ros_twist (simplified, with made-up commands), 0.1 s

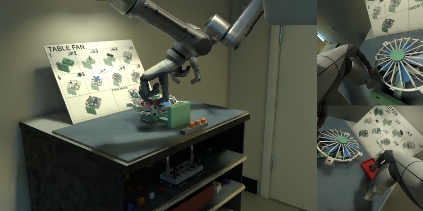R 647 -196 113, 0 1 -100, 79 61 1, 22, tips 15 24 122, 17 78 123, 7 47 80, -11 44 71. L 557 29 89, 1 0 -100, -61 -79 -1, 2, tips 17 -37 122, 19 -63 124, 7 -48 72, -10 -44 64. Camera -245 675 346, 75 -62 -25, -64 -77 -2

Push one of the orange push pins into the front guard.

right_twist: {linear: {x: 0.000, y: 0.000, z: 0.000}, angular: {x: 0.00, y: 0.00, z: 0.00}}
right_gripper: {position: 0.023}
right_thumb: {thumb_x: 0.000, thumb_y: 0.000, thumb_z: 0.000}
right_index: {index_x: 0.000, index_y: 0.000, index_z: 0.000}
right_middle: {middle_x: 0.000, middle_y: 0.000, middle_z: 0.000}
right_ring: {ring_x: 0.000, ring_y: 0.000, ring_z: 0.000}
left_twist: {linear: {x: 0.002, y: 0.001, z: -0.014}, angular: {x: 0.00, y: 0.00, z: 0.00}}
left_gripper: {position: 0.000}
left_thumb: {thumb_x: 0.000, thumb_y: 0.000, thumb_z: 0.000}
left_index: {index_x: 0.000, index_y: 0.000, index_z: 0.000}
left_middle: {middle_x: 0.000, middle_y: 0.000, middle_z: 0.000}
left_ring: {ring_x: 0.000, ring_y: 0.000, ring_z: 0.000}
